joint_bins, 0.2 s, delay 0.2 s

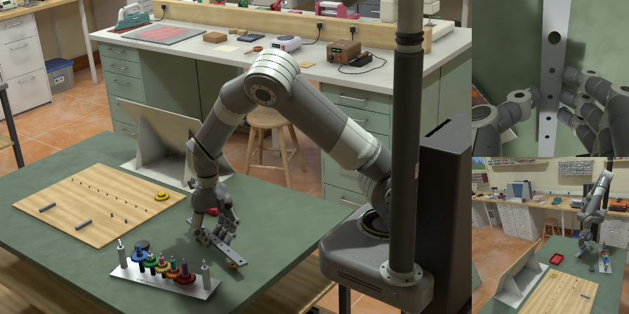R joints -51 37 -44 114 23 51 77, 534 130 59, 0 0 -100, -26 -97 0, 21, tips 0 -23 175, 30 21 177, 0 21 178, -30 21 178. Torso joints 781. Base. Camera -591 1182 1042, 63 -65 -43, -74 -66 -8

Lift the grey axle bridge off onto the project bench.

128 129 128 128 129 128 128 10 128 128 128 128 128 128 128 128 128 128 128 128 128 128 128 128
